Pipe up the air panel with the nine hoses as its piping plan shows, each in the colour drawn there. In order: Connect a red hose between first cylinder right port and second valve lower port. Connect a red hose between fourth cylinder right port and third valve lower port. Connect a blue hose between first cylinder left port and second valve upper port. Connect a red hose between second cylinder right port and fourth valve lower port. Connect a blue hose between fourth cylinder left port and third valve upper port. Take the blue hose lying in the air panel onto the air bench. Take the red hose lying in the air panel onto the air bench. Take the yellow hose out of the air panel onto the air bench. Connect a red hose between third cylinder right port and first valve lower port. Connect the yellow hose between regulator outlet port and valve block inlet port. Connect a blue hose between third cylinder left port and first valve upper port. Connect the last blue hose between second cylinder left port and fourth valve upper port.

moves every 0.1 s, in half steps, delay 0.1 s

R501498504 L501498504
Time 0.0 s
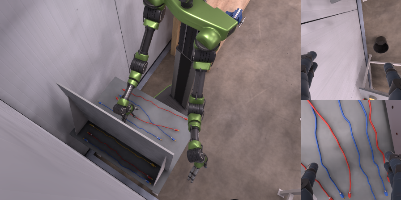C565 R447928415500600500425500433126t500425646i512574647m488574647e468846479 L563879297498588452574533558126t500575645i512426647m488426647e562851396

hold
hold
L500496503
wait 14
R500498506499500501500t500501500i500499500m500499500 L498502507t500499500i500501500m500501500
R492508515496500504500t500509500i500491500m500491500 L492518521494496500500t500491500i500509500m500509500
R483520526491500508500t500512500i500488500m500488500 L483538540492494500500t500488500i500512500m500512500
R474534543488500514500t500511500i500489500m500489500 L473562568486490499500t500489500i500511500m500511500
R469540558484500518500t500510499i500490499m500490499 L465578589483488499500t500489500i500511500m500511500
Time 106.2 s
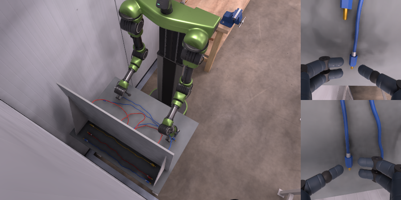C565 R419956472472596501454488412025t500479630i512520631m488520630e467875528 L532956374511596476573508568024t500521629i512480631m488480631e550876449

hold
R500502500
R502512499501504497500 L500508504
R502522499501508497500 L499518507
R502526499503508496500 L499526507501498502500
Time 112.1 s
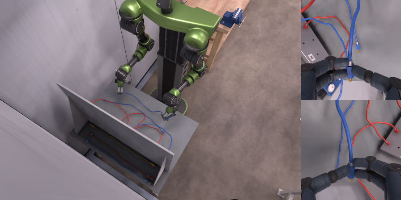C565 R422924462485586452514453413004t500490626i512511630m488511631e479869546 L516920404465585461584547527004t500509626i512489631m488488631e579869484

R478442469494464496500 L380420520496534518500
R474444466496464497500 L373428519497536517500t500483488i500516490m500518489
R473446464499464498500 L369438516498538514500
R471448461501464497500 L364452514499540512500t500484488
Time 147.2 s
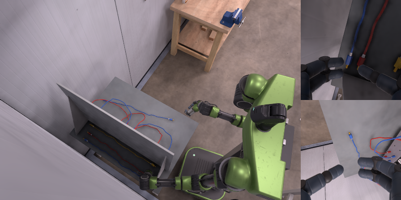C565 R557909417442581508453474415024t500479630i512520630m488520631e663864371 L479949294489599491537513592024t500521629i512480630m488480630e564874281

L511532485498506500500
L506518492
hold
hold
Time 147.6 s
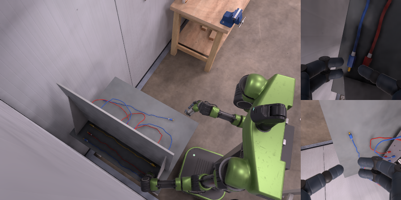C565 R557909417442581508453474415024t500479630i512520630m488520631e663864371 L481954291488599490540514591024t500521629i512480630m488480630e563874281

hold
hold
L502506500500492502500
L501512498500486502500
L501518498500478502500
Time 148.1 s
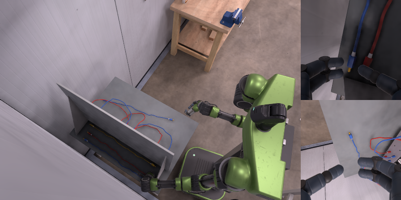C565 R557909417442581508453474415024t500479630i512520630m488520631e663864371 L481955291488599490539514591024t500521629i512480630m488480630e563874281

L500520498500478500500
L500522498500482500500
L500522498
L502522500
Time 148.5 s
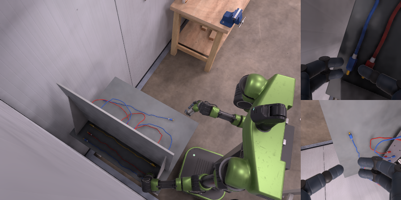C565 R557909417442581508453474415024t500479630i512520630m488520631e663864371 L480958291489599489529514595024t500521629i512480630m488480630e564874281

L502518500
L502512500t500500501
hold
hold
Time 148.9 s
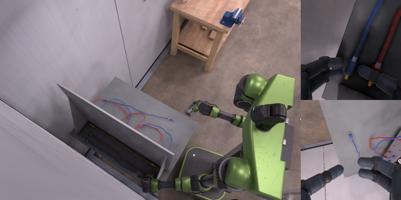C565 R557909417442581508453474415024t500479630i512520630m488520631e663864371 L480961291489599489527514595023t500520629i512480630m488480630e563874281

Lt500502501
hold
hold
L502504500t500496501i500505500m500505500
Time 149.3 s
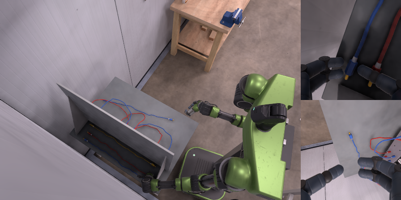C565 R557909417442581508453474415024t500479630i512520630m488520631e663864371 L480961291489599489527513595023t500520629i512480630m488480630e562874281

L502506500
Lt500496501m500505500
Lt500496501i500505500m500505500
Lt500501501i500505500m500499500
